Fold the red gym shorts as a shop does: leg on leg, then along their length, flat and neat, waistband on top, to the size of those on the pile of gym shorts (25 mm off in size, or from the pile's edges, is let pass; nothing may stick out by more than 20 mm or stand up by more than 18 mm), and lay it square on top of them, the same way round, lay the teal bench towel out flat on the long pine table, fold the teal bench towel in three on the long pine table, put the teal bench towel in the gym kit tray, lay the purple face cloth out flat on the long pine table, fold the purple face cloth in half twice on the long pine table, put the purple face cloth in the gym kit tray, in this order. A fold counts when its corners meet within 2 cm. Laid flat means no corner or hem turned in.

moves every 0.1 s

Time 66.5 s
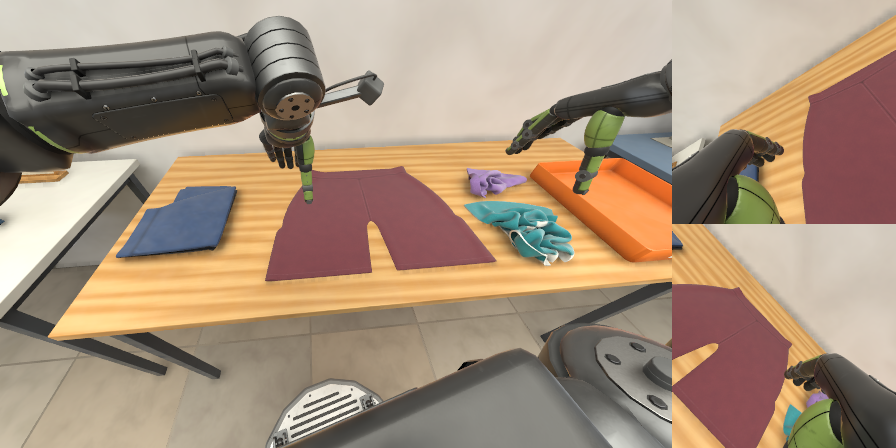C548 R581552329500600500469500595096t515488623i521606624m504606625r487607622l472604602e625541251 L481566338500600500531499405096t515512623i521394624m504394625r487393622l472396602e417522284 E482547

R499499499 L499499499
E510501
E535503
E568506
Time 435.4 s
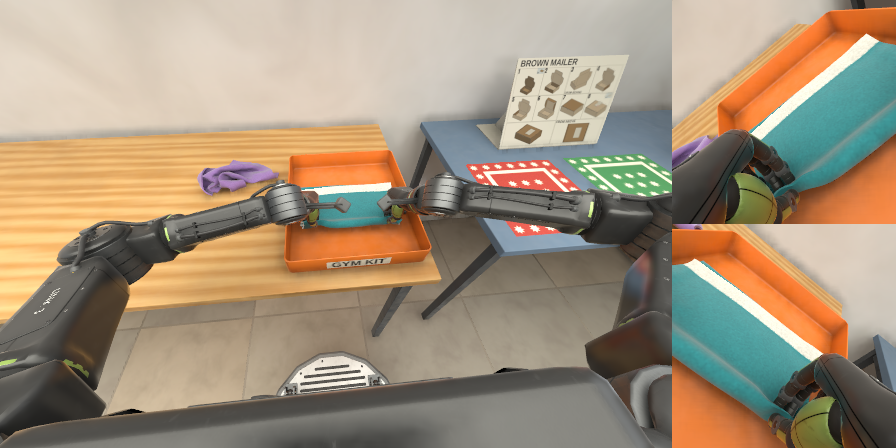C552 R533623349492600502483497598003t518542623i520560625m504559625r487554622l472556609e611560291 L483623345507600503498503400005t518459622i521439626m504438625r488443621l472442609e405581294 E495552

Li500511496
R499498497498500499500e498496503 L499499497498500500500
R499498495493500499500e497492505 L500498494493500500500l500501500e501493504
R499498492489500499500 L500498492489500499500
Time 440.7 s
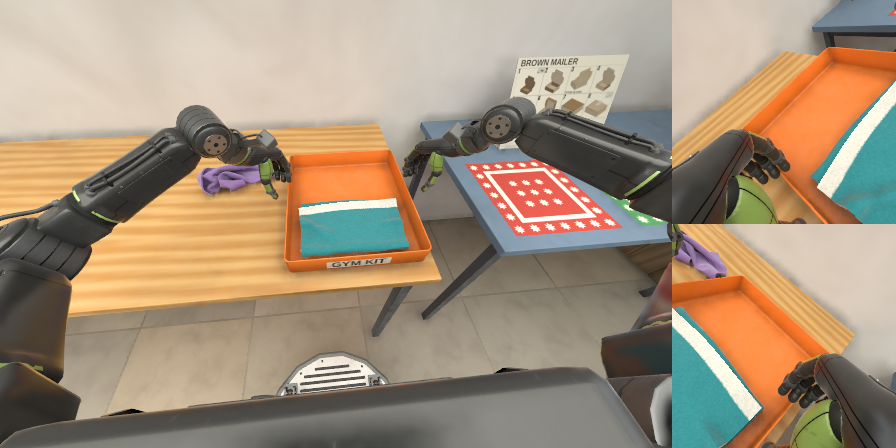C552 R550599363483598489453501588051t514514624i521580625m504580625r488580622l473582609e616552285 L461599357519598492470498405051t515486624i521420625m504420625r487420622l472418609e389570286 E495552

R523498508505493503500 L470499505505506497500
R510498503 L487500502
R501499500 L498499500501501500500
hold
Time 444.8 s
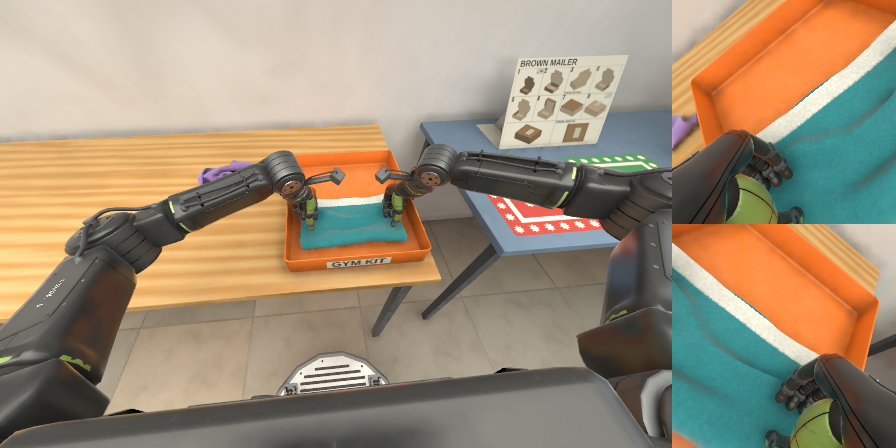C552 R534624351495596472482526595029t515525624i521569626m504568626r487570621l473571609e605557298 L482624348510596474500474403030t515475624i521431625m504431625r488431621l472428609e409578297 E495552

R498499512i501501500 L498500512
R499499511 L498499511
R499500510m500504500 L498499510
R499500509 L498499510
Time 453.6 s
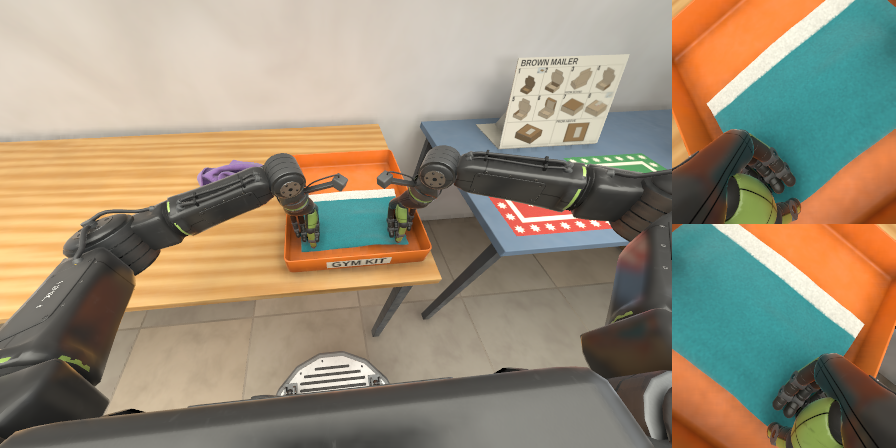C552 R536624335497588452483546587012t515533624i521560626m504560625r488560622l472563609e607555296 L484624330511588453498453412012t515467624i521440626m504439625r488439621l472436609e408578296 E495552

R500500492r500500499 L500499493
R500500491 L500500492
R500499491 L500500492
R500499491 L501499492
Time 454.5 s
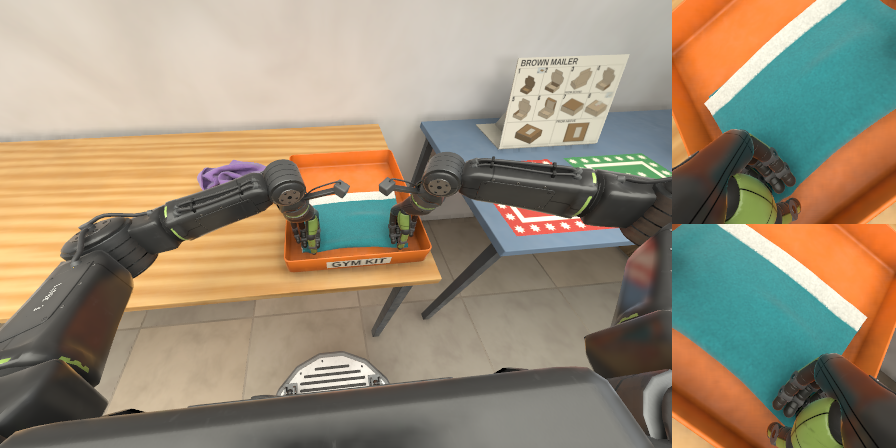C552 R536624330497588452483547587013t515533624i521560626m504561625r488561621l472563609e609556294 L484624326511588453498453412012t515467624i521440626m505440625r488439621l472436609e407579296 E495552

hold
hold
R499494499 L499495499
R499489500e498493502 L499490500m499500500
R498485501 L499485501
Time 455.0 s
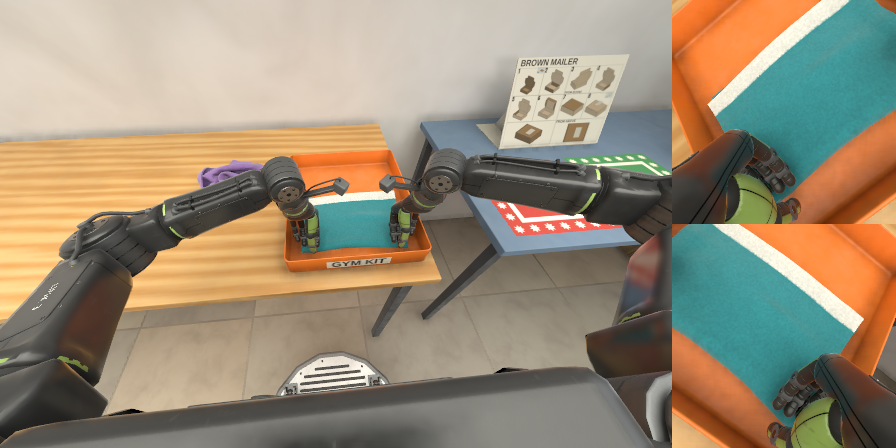C552 R536622330497588452483547587013t515533624i521560626m504561625r488561621l472563609e609555294 L484622326511588453498453412012t515467624i521440626m504440625r488438621l472436609e407578296 E495552

R498483503 L499482503r500501500
R499479504 L498478504
R499474507 L496474507
R499468511 L494468511
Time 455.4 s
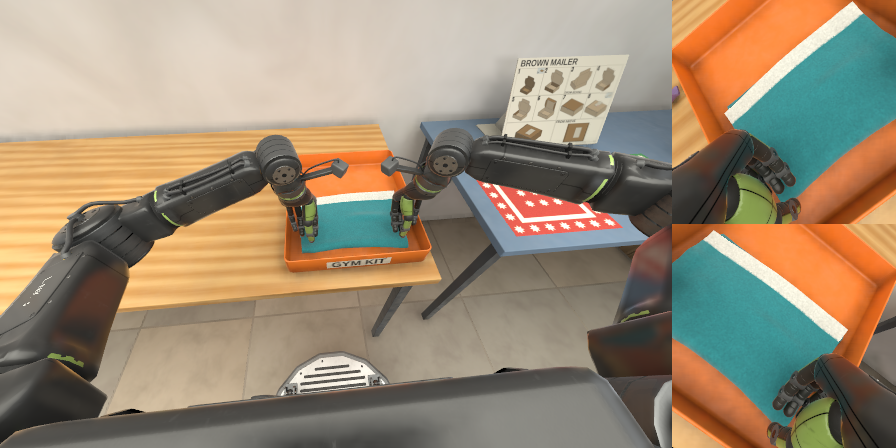C552 R536612333497588452483547587013t515533624i521560626m504561625r488561621l472563609e608551294 L483612329511588453498453412012t515467624i521440626m504440625r488439621l472436609e407574298 E495552

R500466516t500499500i500501500r500501500l500501500 L492466516t500501500i500499500m500499500r500499500e500479506
R501472519501498501500 L489473520502502499500e498481504
R503483521503496503500t500497500i500503500m500502500r500503500l500503500 L486483521504504498500t500503500i500497500m500497500r500497500l500498500
R506491523507494504500 L483491522507506497500
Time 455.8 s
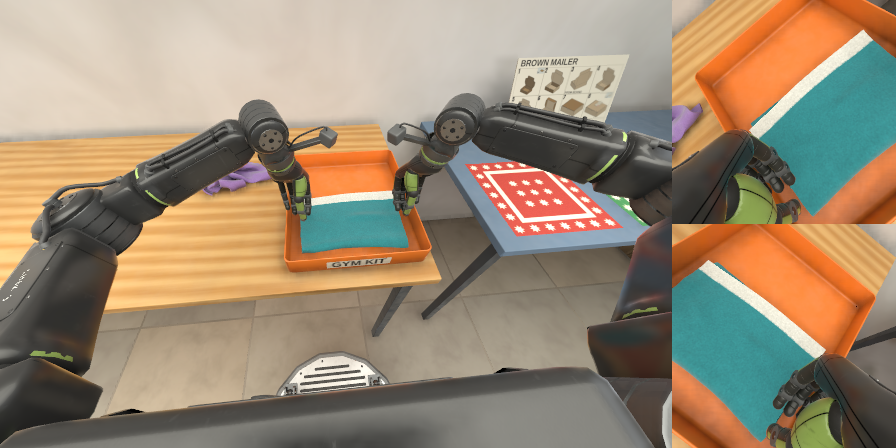C552 R537603342497589455479544587016t515531624i521562626m504562625r488562621l472565609e607548296 L478603338511589456494457410015t515468624i521438626m504438625r488437621l472436609e406567299 E495552

R510495525509492506500t500496500i500504500m500504500r500504500l500504500 L480495523510508496500t500504500i500496500m500496500r500496500l500496500
R515496527510491506500 L476497524511509496500
R519497528510491506500t500496500i500504500m500504500r500504500l500504500e506504494 L472498525510509496500t500504500i500496500m500496500r500496500l500496500
R521498529510491506500e505504495 L470498526510508496500
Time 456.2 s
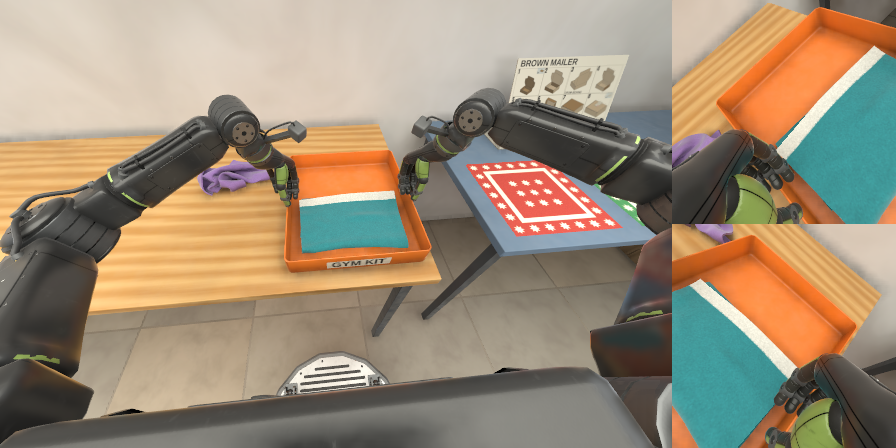C552 R544602355494594467463529588024t515527624i521566626m504566625r488567621l472569609e609550293 L468602350512594468480471406024t515472624i521434626m504434625r488433621l472432609e400568295 E495552

R523498530509491506500t500497500i500503500m500503500r500503500l500503500e503505497 L469498526510508495500t500503500i500497500m500497500r500497500l500497500
R524498530508492505500 L469499525509508496500t500502500i500498500
R524498529508493505500t500497500i500502500m500503500r500503500l500503500 L470499524508507497500t500503500i500497500m500498500r500497500l500497500
R522498526508494504500 L472499522507506497500r500498500
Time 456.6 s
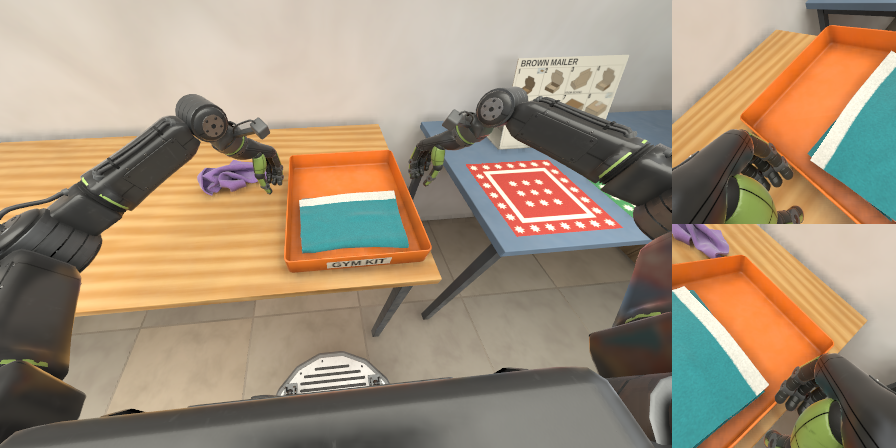C552 R554602368489597476451515586030t515525624i521569626m504569625r488570621l472572609e610552293 L455602361514597479468484407029t515475624i521431626m504431625r487430622l472429609e394569290 E495552

R519499522506495503500 L475499519506505497500
R511499513504496502500 L485499511504503498500
hold
hold
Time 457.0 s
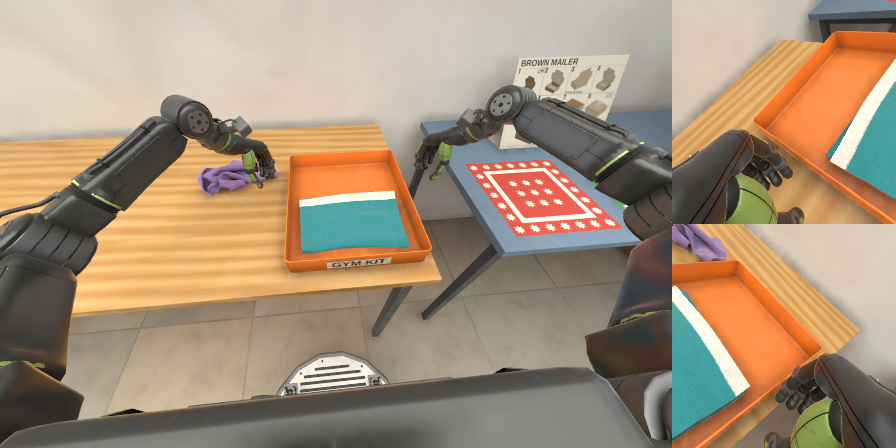C552 R558602373488597480447510584031t515524624i521569626m504570625r488571621l472573609e609554293 L450602366516597483464490407031t515476624i521430626m503431625r487429622l472428609e393569289 E495552

hold
hold
hold
R490499492498503498500t500501500i500499500m500499500r500499500l500498500 L511499494498497501500t500499500i500501500m501501500r500501500l500501500
R480499484497506497500r500497500l500497500 L524499489497495502500i500502500r500503500l500503500
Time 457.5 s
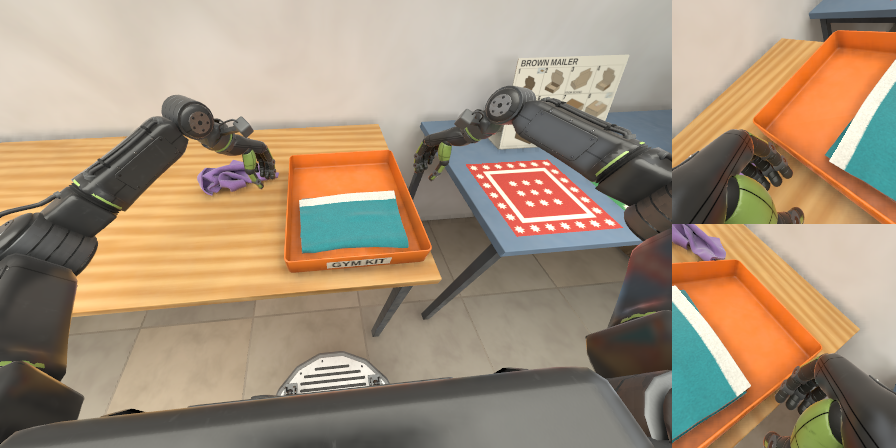C552 R556602372488597479449512585031t515524624i521569626m504570625r488571621l472573609e609554293 L452602365516597482466488407031t515476624i521430626m504431625r487430622l472428609e393569289 E495552

R475499479496507497500t501506499i500497499m500498499 L531499486496494503500t501494499i500504499m500502499
R474499478495507496500t500504500i500496500m500496500r500496500l501496500 L533499485495493503500t500496500i500504500m500504500r500504500l501504500
R472500477495508496500t501505499i500497499m500498499e495491504 L534500485495492503500t501495499i500504499m500502499
R472501477495509496500t500502500i500497500m500496500r500496500l500496500 L533501485494491503500t500498500i500504500m500504500r500504500l500504500
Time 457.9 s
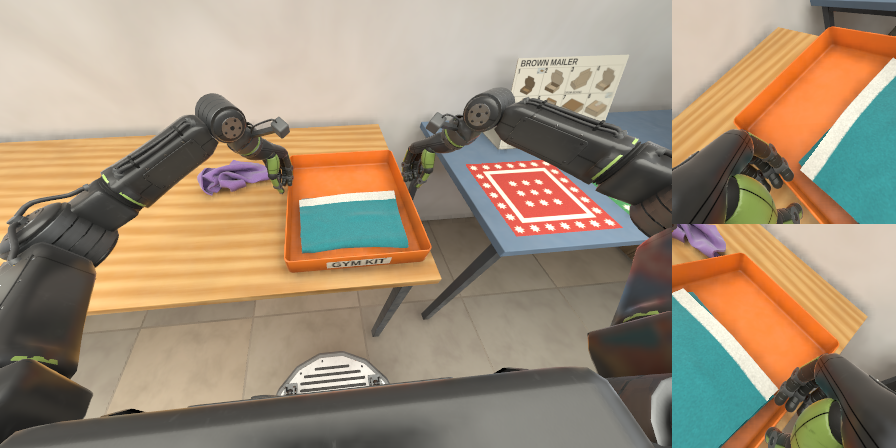C552 R545602363491596475459520589023t515528624i521566625m504567625r488566621l473568609e609551294 L466602359514596477476481405022t515472624i521434625m504434625r487434622l473432609e399569294 E495552

R474502478494510495500i500499500m500499500 L531502484493490504500t500497500i500502500m500501500
R478503479494511495500t500506499i500497500m500499500r500496500l500496500 L528502484493490504500t500493498i500504499m500502500r500504500l500504500
R483503481494511495500t500502500i500496500m500496500 L522503485494490504500t500497500i500503500m500504500e520495512
R488504482494510495500t500502500 L516505486494491504500t500499500i500502500m500501500
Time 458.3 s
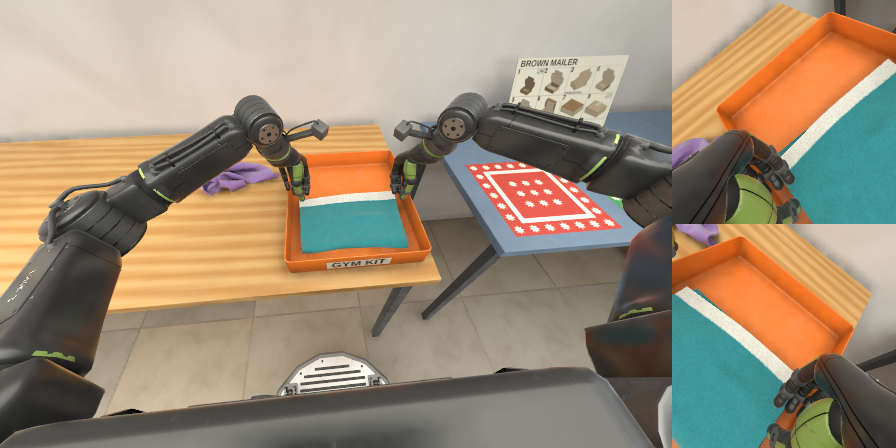C552 R537604354493595468475529592016t515532623i521563625m504565625r488562621l472564609e606549297 L478604352512594469492470405014t515466623i521439625m504436625r488438622l472436609e408568300 E495552

R492510484495506496500t500500501 L511510486495494502500t500494498i500504499m500502499
R496517486498503498500t500504499i500498499m500500499 L507517487498497501500t500501500i500501500m500500501
R499526487t500501500i500500501m500499500e501507499 L504526488t500494499i500503499m500502500
R500530489t500504499i500498500 L503531490t500503501i500498500m500499500
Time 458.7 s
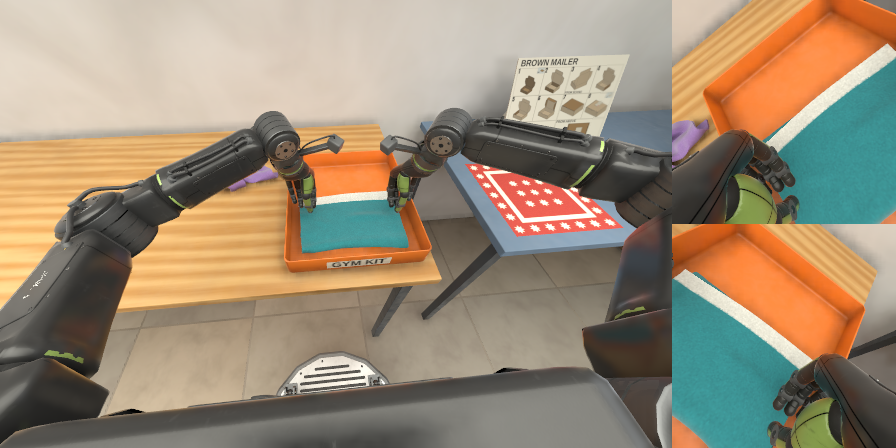C552 R535611348495593465482534592012t515534623i521560625m504562624r488562621l473563609e605550297 L482611347511593466499466406010t515465623i521441625m504438625r488438621l473437609e410571300 E495552

R500527493t501509498i500495499m500497500 L501528493t501494499i500503499m500502499
R499522496t500497501i500500499m500501501 L500521496t500503501i500498501m500501500
R499516498500500500500t499496501i500502500m500500501 L499516498t500496499i500502500m500503500
R499513499t499494502i500504501 L499513499t501492497i500504499m500503499
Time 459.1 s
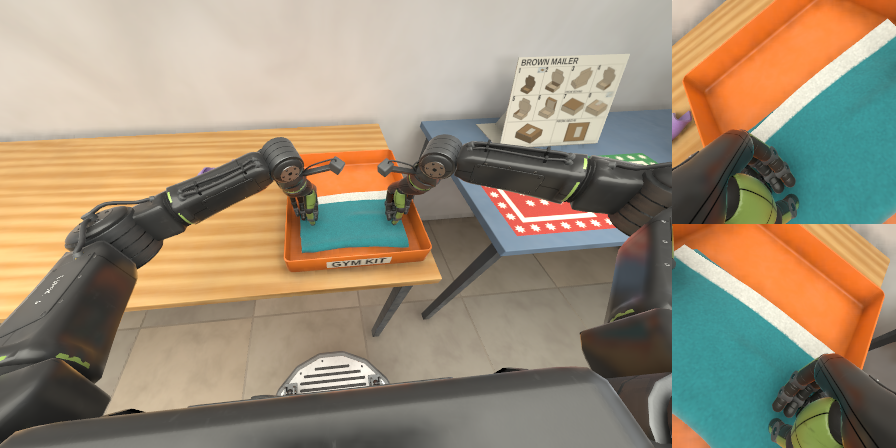C552 R535621346495593464482534592010t515535624i521559624m504561625r488562621l473563609e605554297 L482621345512593466498466406008t516463623i521441625m504440625r488438621l473437609e410576298 E495552

R499509499 L499510499t499504502i500498501m500500501
R500507499 L499507499t499507502
R500505499 L499504499m500498501
R500504499 L499503499
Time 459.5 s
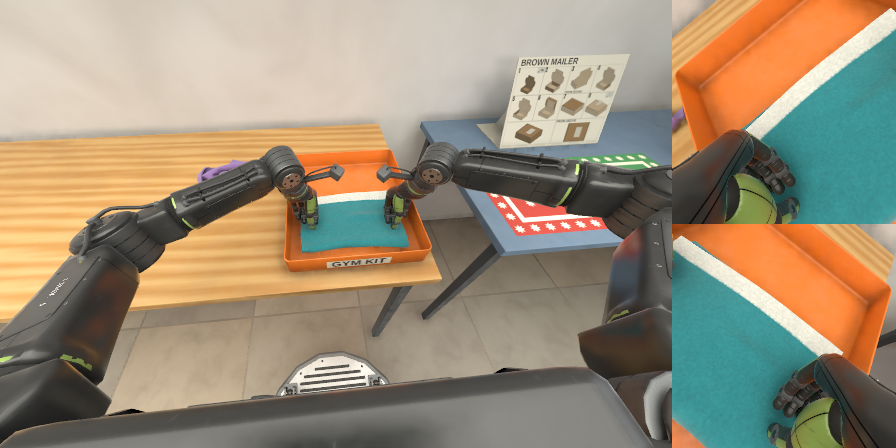C552 R535624347495593465482534592013t515533624i521560625m504560625r488561621l473563609e605556298 L482624345512593466498466406010t515466624i521441625m504441625r488439621l473437609e410578298 E495552

Rm500501500 Lm500497500
Lm500497501
Ri500501501m500502500r499501501 Li500497500
Li500497501m500496502
hold
R500501496 L500501496i500497501r500499501
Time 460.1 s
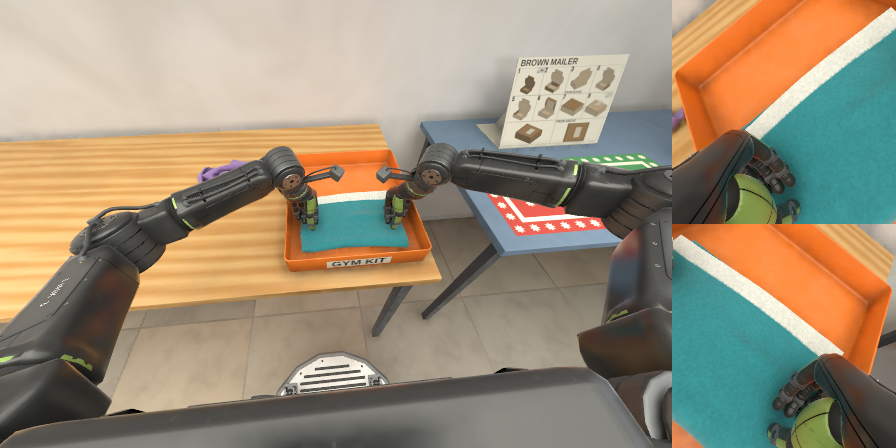C552 R535625347495594465482533593012t515533625i521560626m504560624r487561621l473563609e605556298 L482624346512594467498466406012t515467624i521440625m504441624r488439621l473437609e410578298 E495552

R500502494i500502501m500503502r500501501 L500501494i500496501m499495502
R500502492i500502500 L500502492e497497499
R500502491 L500502491i501498500e497499498
R500502490 L500502490r500501500
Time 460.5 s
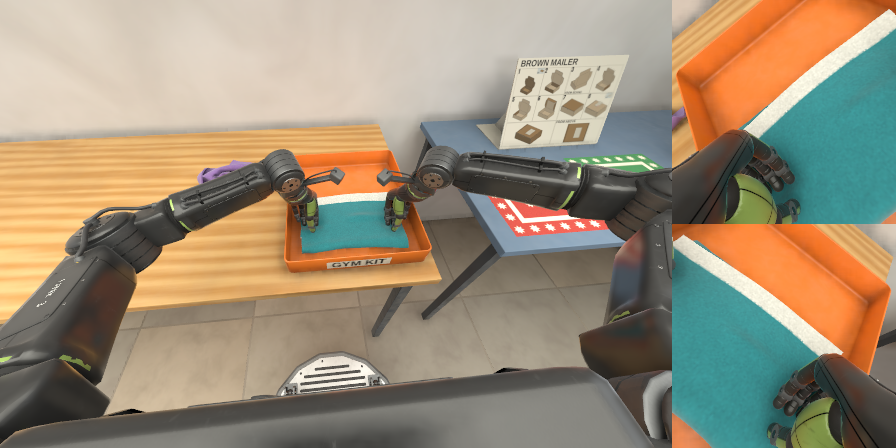C552 R535625345495594466482533593015t515533625i521562626m504562626r487562622l473563609e606556297 L482625343512594467498467406016t515467624i521437626m503436626r488437622l473437609e409578297 E495552

R500503490 L500503489
R501503489 L500503489i500501500m500501500r500502499
R501503489i501499500m500500501r500499499 L501503489m501502500
R501503490m500499501 L501503490i500502500m501503500
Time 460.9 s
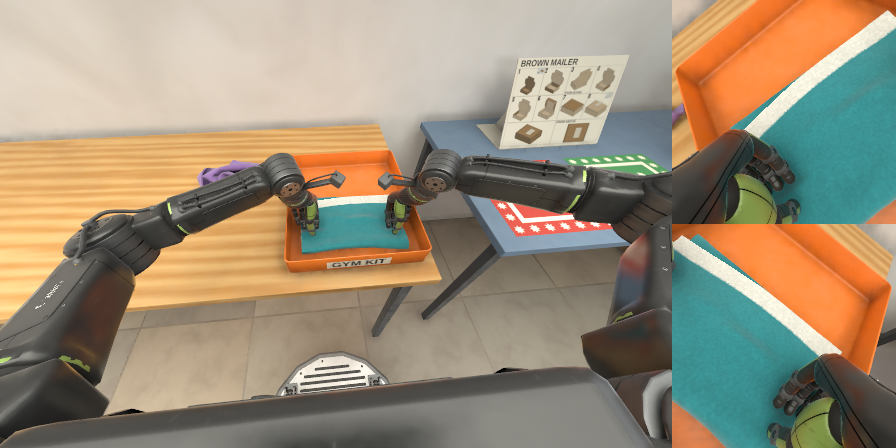C552 R535625342494594466482533593015t515533625i521562626m504563626r487562622l473563609e607556295 L483625341512594467498467406016t515467624i521437626m504437626r488439621l473437609e408578296 E495552

R500503490m500498500 L500503490
R500503490i500498500 L500503490i499502499m500503500
R501503489i499498499m500497499 L501503490
R501503489 L501502489i499503499
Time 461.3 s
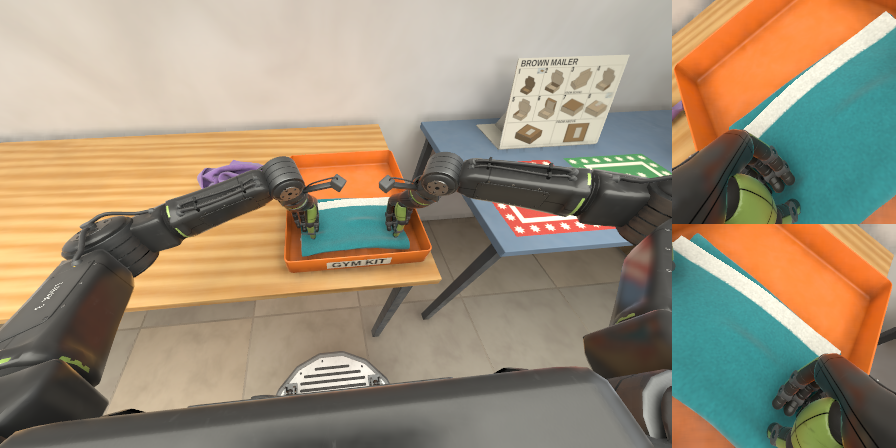C552 R535625340494594466482533593014t515533625i521561625m504562626r487561621l473563609e608556294 L483625338512594467498467406014t515467624i521439625m504439626r488439621l473437609e408579296 E495552

R501503490m500497499 L500502489i500502500m500502500
R500502491 L500502490
R500502491r501500500 L500502491
R500502492 L500502492
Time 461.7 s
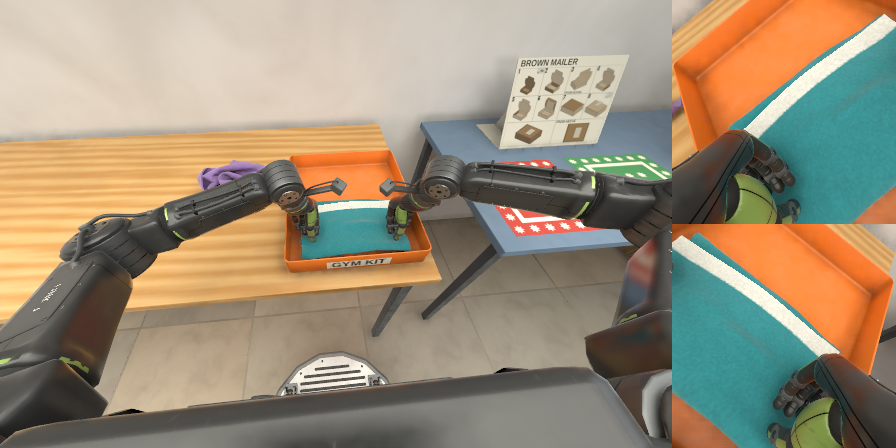C552 R535625338494594466482533593013t515533625i521560625m504560625r488561621l473563609e609556293 L483625336512594467498467406013t515467624i521440625m504439626r488439621l473437609e407579295 E495552

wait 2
Ri500500501 Li500500501
R500501497r499501501
R500496497 L500497496i500499500r500499500
R500491497 L500491496
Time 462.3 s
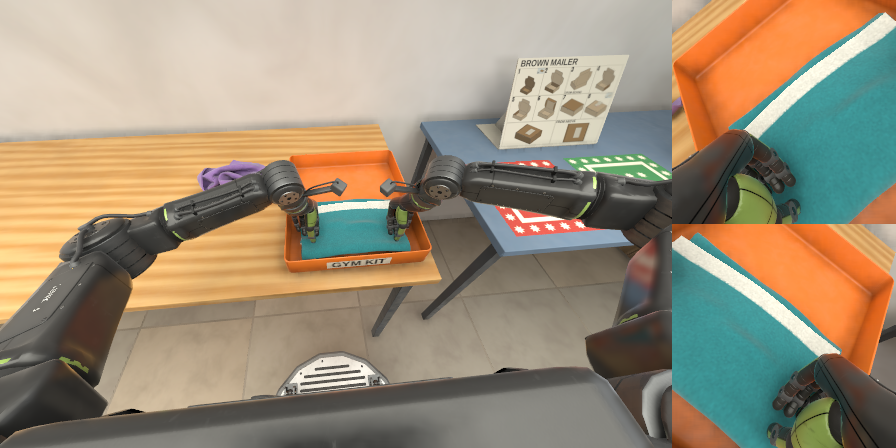C552 R535624337494594465482533593013t515533625i521560626m504560625r488561622l473563609e609556293 L483624335512594467498467406013t515467624i521440626m504440626r488439621l473437609e407579295 E495552

R500485497 L500485497
R499480498m500500501 L499480499
R499475500m500501501 L498475501m500499499
R499471503r500499499e499487501 L497472502m500499500e501494503
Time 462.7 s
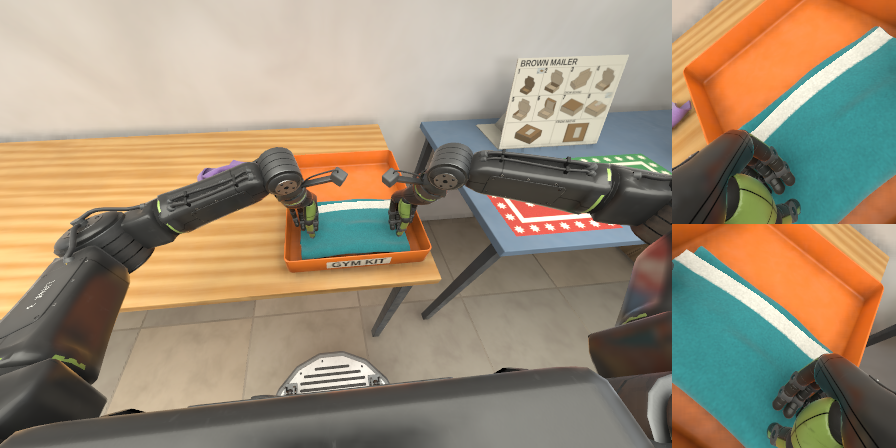C552 R536617337494593465482534592013t515533625i521560626m504560626r487562622l473563609e610553293 L483617335512593466498466406013t515467624i521439625m504440625r488438621l473437609e407576297 E495552

R500467507m500501500e498485502 L495467506e499480506
R501466512500499500500t500499500i500501500m500502500r500501500l500501500e498486502 L492467510t500501500i500499500m500498500l500499500
R502474515501497502500 L488474514502502499500
R504484517503495503500t500497500i500504500m500504500r500504500l500503500 L485485515503505498500t500503500i500497500m500496500r500497500l500497500
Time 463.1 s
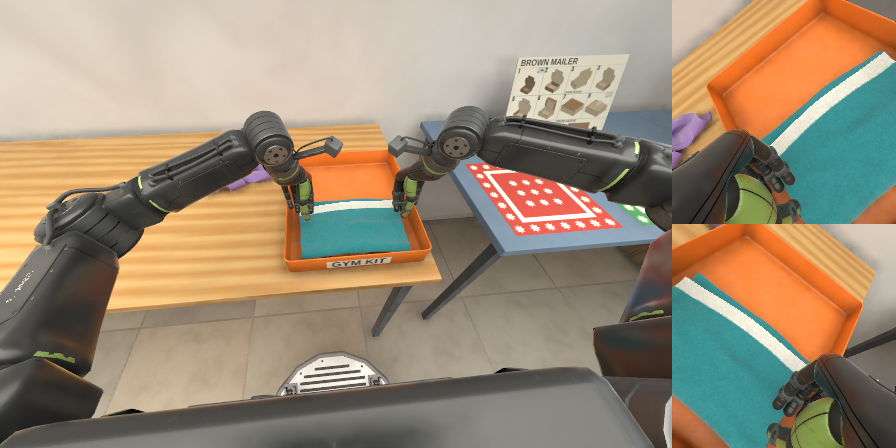C552 R536604342494594465480533592014t515532625i521561626m504562626r487562622l473564609e609547293 L480604339512594467497467406015t515468624i521439625m504438625r488438621l473436609e406568298 E495552

R510491520505492504500l500503500 L479491517505509497500i500497500m500497500
R516495523507489505500t500496500i500505500m500504500r500504500l500505500 L474495519507511496500t500504500i500495500m500496500r500495500l500496500
R521497525507488505500 L469497520508511495500l500497500
R525497527507489505500t500496500i500504500m500504500r500504500l500504500 L466498521508510495500t500504500i500496500m500496500r500496500l500496500
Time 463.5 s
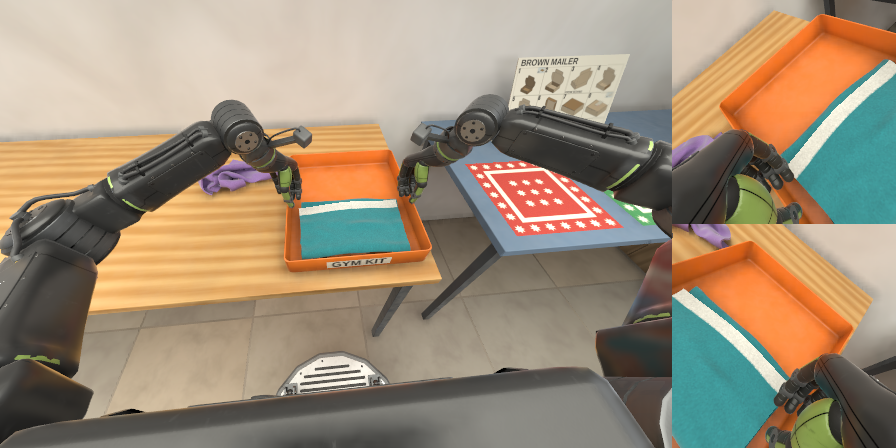C552 R543602352493596472465524590023t515528625i521566626m504566626r487566622l473569609e612549291 L470602348512596474482476405023t514472624i521434625m504434625r487434621l473432609e398568294 E495552

R528497528507490505500t500497500 L464498522507510496500
R529498527506491505500t500496500i500503500m500503500r500504500l500503500 L464499521506509497500t501504500i500497500m500497500r500497500l500496500
R527498525505492504500r500502500 L466499519506508497500m500498500
R523498522505493503500 L470499517505507497500
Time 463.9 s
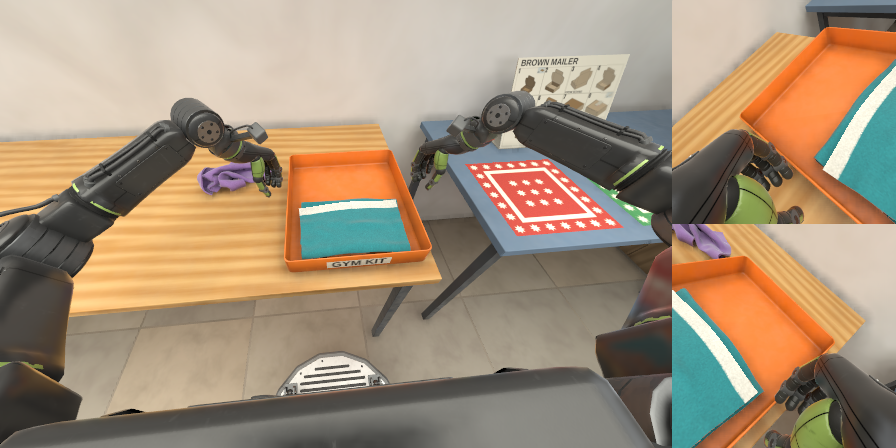C552 R555601365489597478451514586030t515525625i521569626m504569626r487570622l473572609e613552289 L455601358515597481468487406030t515476624i521431625m504431625r487430621l472428610e391569288 E495552

R514499512503495502500 L482499509503504498500
L493499502
R500499499
hold
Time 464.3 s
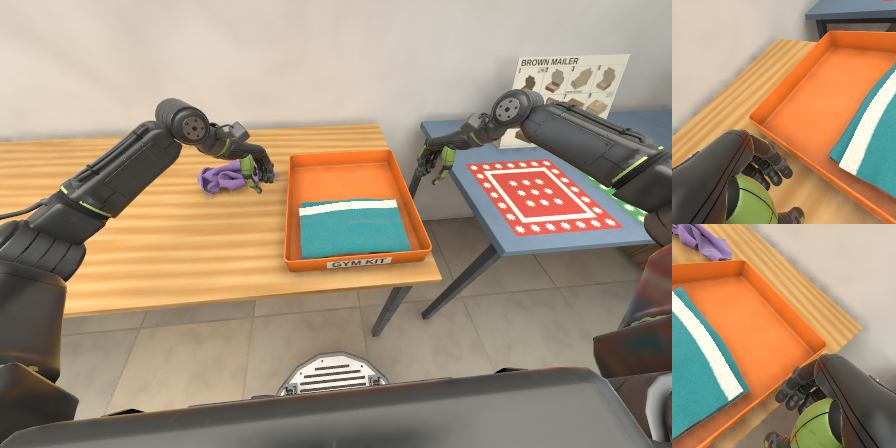C552 R558601368488597480447511584031t515524625i521570626m504569626r487570622l473572609e612553290 L451601361516597483464490407031t515476624i521430625m504430625r487430621l472427609e389570286 E495552

R498499498500501499500t500501500i500499500m500499500r500499500l500499500 L502499498r500501500l500502500
R491499490497503498500e500495501 L510499492497498501500t500495500i500503500m500501500
R484499482494504497500t500502500i500498500r500496500l500496500e500493501 L520499484494496502500t500496500i500504500m500504500r500504500l500504500
R480499477493505496500t501506499i500496499m500498499r500497500l500497500e498492502 L527499479492494503500t500495500i500503500m500501500r500503500e506498505
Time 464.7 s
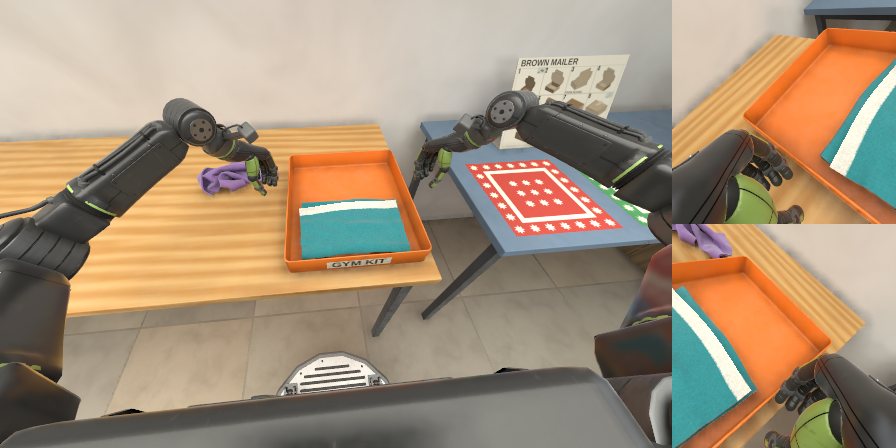C552 R555602364489597476450516585029t515525625i521569626m504569626r487569622l472571609e613552290 L455602357515597479467485407026t515473624i521432625m504431625r487431621l472430610e391570288 E495552

R478500474492507495500t500505500i500495500m500495500r500496500l500496500 L529500476491494503500i500504500m500504500r500504500l500504500e513496512
R477500473490508495500t501506499i500496499m500497499r500497500l500497500 L530500475489493504500t500497500i500502500m500501500r500503500e516496514
R476499473489508495500t500503500i500496500m500496500r500495500l500495500 L530499476489493504500t500492498i500505499m500503499r500505500l500505500
R477500473489508494500t500499500i500499500m500499500 L529501475488492504500t499497500i500504500m500505500
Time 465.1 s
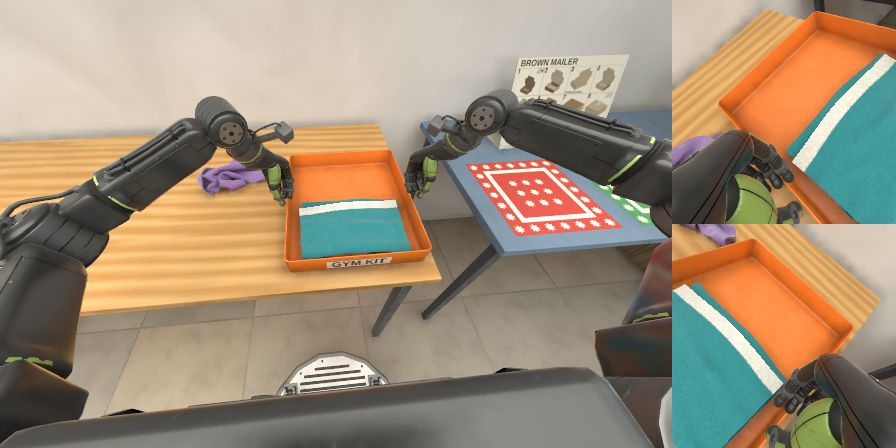C552 R546602353493593464462531587018t515531624i521563625m504565625r487564622l472566609e611549292 L468602347513593466478470407019t516469624i521436625m504434625r487436621l472434610e397568293 E495552

R479501473488508494500t500503499i500497500m500498500r500495500l500495500 L527500475488492504500t499498500i500505500r500505500l500506500
R481501473488509494500t500503500i500496500m500496500r500496500l500496500 L525501476487492504500t500500501r500504500
R483501474487509493500i500495500m500495500r500495500l500495500 L523502476486492504500t500498501i500505500m500505500r500505500l500506500
R488502476487510493500i500495500m500495500r500495500l500494500 L518502477486491504500i500505500m500505500r500505500l500506500
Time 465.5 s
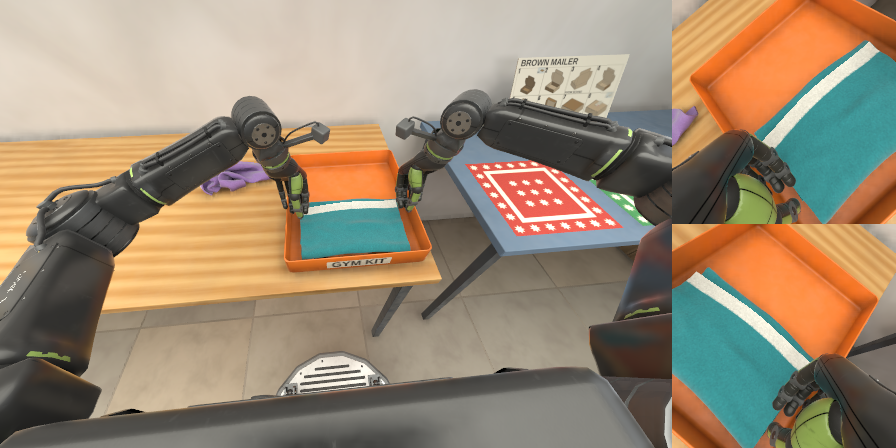C552 R538602341496586449477549584012t516533624i521559625m504561625r487559622l472561609e606547296 L479603336512586450492451413011t515467624i521441625m504439625r487441622l472440610e406567299 E495552

R491504478488509494500t499503501i500495500m500495500r500495500l500494500 L513503479487491504500t500496500i500505500m500505500r500505500l500506500
R495508479492506496500i500495500m500495500r500495500l500494500 L509508480492494503500t500495500i500505500m500505500r500505500l500505500
R498515479496503498500t500504500i500495500m500495500r500495500 L507515480496498501500t500495500i500505500m500505500r500505500
R499523480t500506500i500495500m500495500r500497500e505506496 L505523481t500495500m500505500r500503500
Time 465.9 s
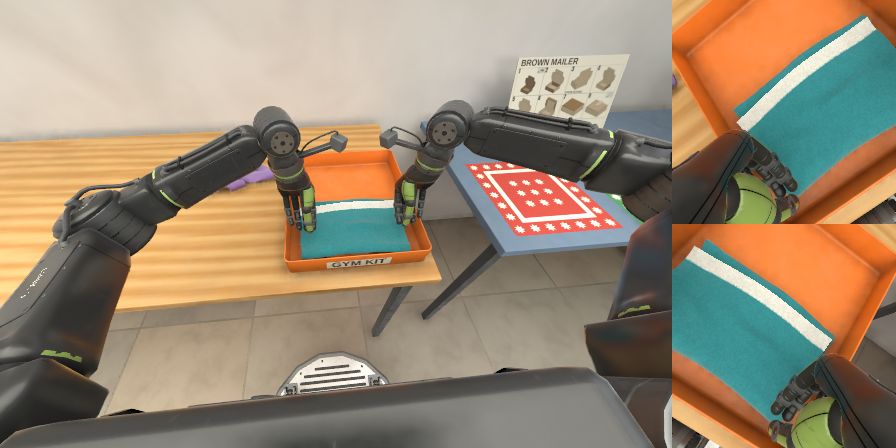C552 R536606332496580440489560579003t515536625i521554626m504555625r487552622l472554609e605548297 L483606327513579441502440420000t515462625i521447626m504446625r487448622l472447610e410570300 E495552

R499528483t500506500m500496500 L503529484t500495500
R500526489t500505500m500497500 L501527489t500495498i500504498m500501499
R500522494t500506498i500496498m500498499 L500522494t501488495i499508497m500503498
R500516497t501509497i500494498m500497499 L500516496t501487495
